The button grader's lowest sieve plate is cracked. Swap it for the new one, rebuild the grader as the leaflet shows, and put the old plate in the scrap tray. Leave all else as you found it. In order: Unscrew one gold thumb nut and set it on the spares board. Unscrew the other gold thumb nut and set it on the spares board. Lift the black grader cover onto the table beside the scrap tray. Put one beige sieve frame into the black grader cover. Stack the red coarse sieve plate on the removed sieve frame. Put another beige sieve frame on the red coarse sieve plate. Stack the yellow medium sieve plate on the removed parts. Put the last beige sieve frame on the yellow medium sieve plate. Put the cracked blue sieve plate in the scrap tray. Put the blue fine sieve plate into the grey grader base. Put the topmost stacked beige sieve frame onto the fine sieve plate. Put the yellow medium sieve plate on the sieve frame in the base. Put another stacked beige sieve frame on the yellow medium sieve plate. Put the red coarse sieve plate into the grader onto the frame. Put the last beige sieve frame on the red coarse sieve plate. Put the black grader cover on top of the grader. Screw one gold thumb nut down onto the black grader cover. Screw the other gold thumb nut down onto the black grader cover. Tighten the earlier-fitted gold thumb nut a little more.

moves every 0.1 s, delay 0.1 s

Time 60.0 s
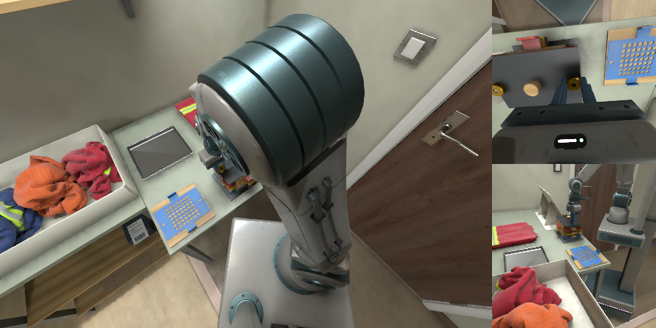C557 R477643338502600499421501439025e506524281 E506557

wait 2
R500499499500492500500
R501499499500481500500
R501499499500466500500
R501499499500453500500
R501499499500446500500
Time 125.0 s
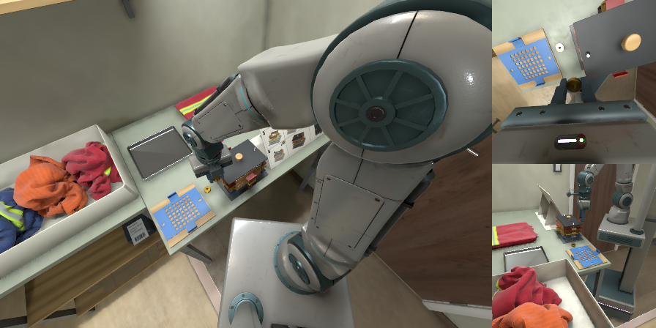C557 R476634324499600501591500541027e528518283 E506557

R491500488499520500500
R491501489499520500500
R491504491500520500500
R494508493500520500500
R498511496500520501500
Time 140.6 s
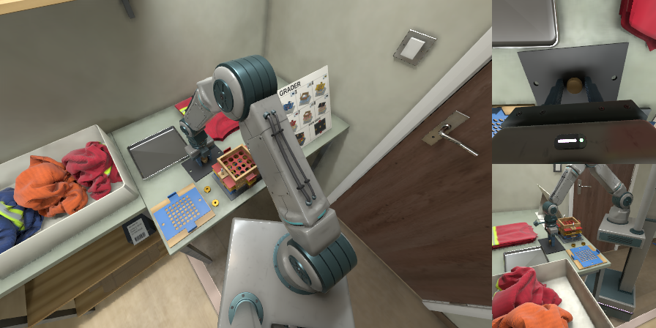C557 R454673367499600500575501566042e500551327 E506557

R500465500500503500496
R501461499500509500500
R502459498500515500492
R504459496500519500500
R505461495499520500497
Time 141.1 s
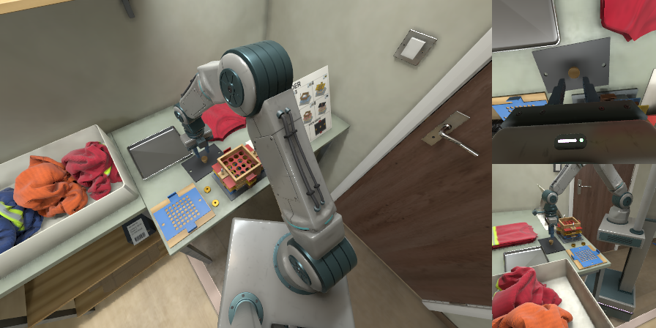C557 R455656367499600501582501557034e504542320 E506557

R508465495499520500500
R510468494500520500500
R514476492500520499500
R518484490500520499497
R524493488500520500500
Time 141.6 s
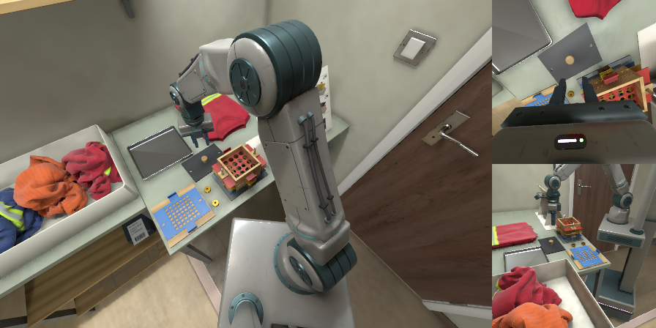C557 R459638364499600501597501524031e509532310 E506557

R528497486500520500500
R529500485500520500500
R528502485499520500496
R527502484499520500500
R528500483500520499500
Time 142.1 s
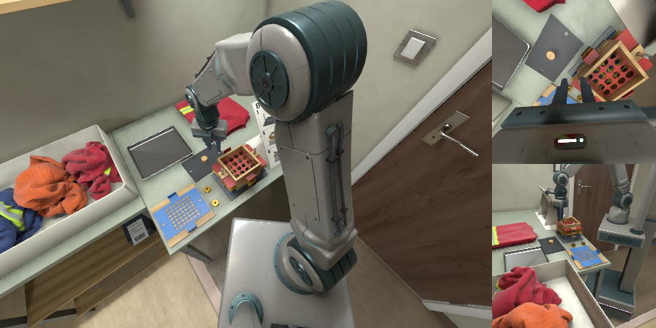C557 R471637357499600501600501492024e516526301 E506557

R527499483500520499500
R526499484500520500500
R526500485500519500500
R527500484500519500496
R527501485500520500500
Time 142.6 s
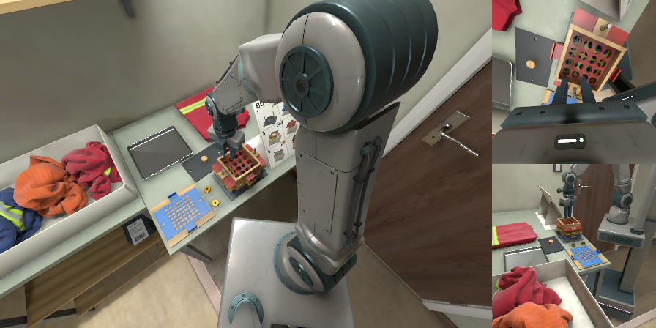C557 R486637348500600501589501454024e523521292 E506557

R527502485500520499500
R526502486499518499500
R523502487499516500500
R518505490500512500500
R512510494500509500503
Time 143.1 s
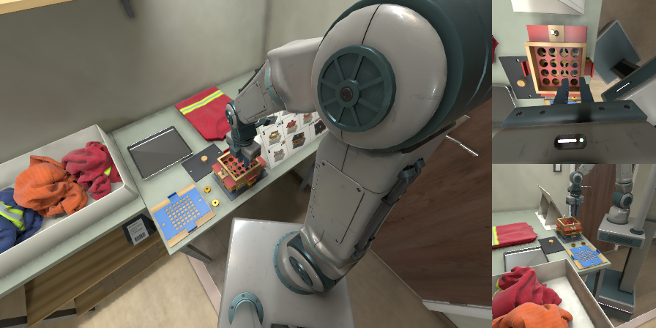C557 R499638340500600500568500427020e529518285 E506557

R505515497
R502516499500502500496
R501510500
hold
hold
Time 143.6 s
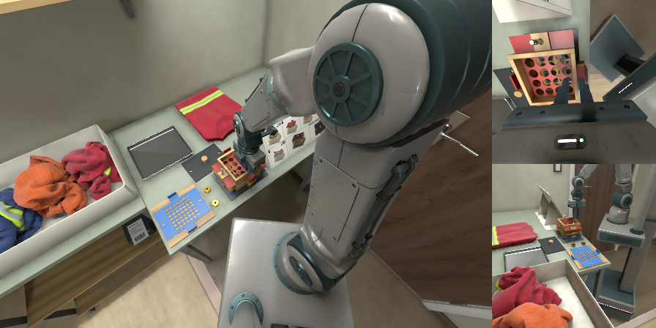C557 R503644338500600501562500421019e528519287 E506557

hold
hold
hold
R500505498500499499503
R499510497
R499512497500500500495
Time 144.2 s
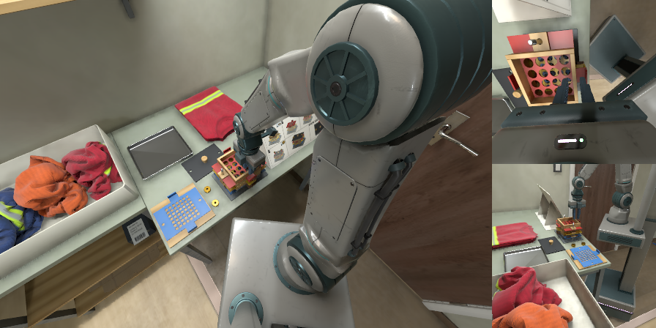C557 R503645338501600501563500422022e528519287 E506557

R500511499500500500500
R501510500
R500510500
R500506500
hold
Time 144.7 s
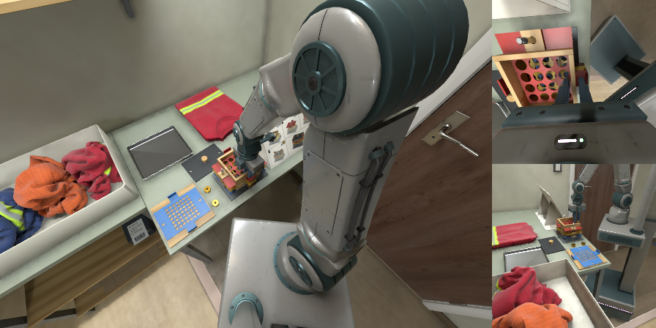C557 R502651337501600501563500422017e525520291 E506557

hold
R500500500500500500483
hold
hold
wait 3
R500496499
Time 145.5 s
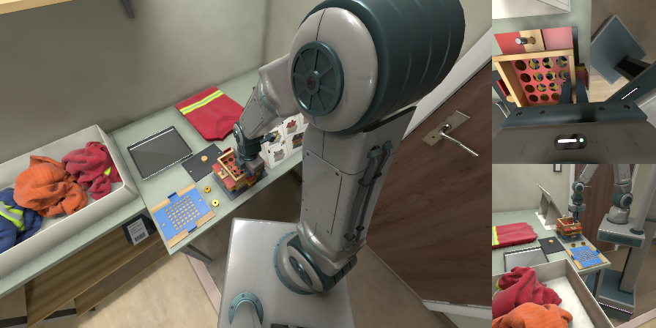C557 R502651338501600501563500422007e525521292 E506557

R500492499
R500488500
R501486501
R501485500
R500486500
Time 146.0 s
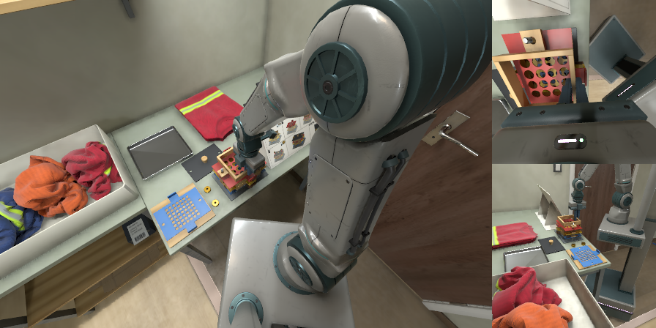C557 R503646337501600501563500422007e527519288 E506557

R500487499
R500487500
R500487500
R500487500
R500488500
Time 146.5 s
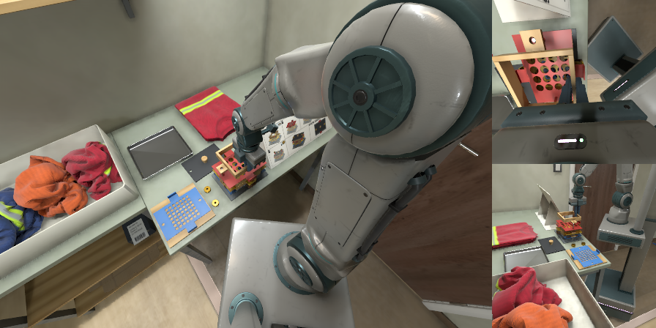C557 R503639337501600501563500422007e530518283 E506557

R500489500
R500493500
hold
hold
hold
R491500503
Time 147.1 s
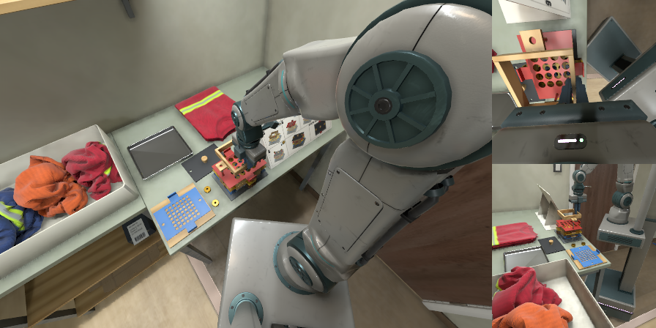C557 R503635337501600501563500422007e532517280 E506557

R482500506
R473500509
R468499510501499501500
R460498513
R453498515500499501500
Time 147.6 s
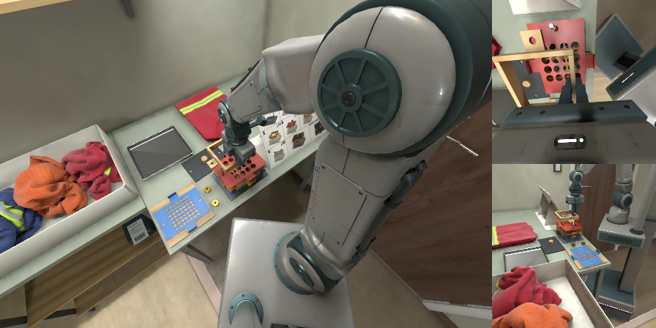C557 R493635340501600501563500422007e527519285 E506557

R449498516500499500500
R449498515
R450500514
R452505512500499501500
R465517509
